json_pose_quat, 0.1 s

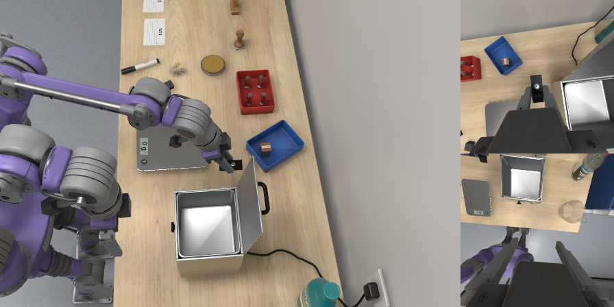R 330 -251 413, 0 0 -100, 0 -100 0, 80. L 574 -25 213, 38 0 -93, -3 -100 -1, 23. Camera 483 -553 1272, 8 46 -88, 100 -9 4
{"right": {"position": [0.330, -0.251, 0.413], "rotation": [0.000, -1.000, 0.000, 0.000], "gripper": 0.080}, "left": {"position": [0.574, -0.025, 0.213], "rotation": [0.002, -0.981, 0.018, -0.191], "gripper": 0.023}}

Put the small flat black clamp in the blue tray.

{"right": {"position": [0.329, -0.251, 0.413]}, "left": {"position": [0.609, 0.014, 0.197], "rotation": [0.000, -0.979, 0.027, -0.200], "gripper": 0.000}}
